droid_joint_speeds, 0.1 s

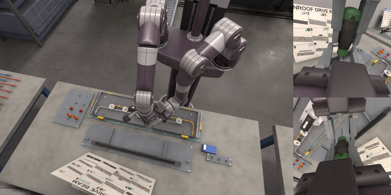R joints -18 36 19 80 0 46 -139, 498 -50 255, -1 0 -100, 39 92 -1, 31. L joints -28 41 60 82 0 -89 0, 496 -48 216, 87 -48 -7, -48 -88 0, 45. Torso joints 887. Base. Camera 768 104 1015, -44 -24 -87, -43 90 -2

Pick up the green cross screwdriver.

[0.00, -0.01, 0.00, 0.01, 0.00, 0.00, 0.00, 1.00, -0.02, -0.12, 0.10, 0.14, 0.02, -0.13, 0.00, 0.52, 0.000, 0.000, 0.000, 0.00]
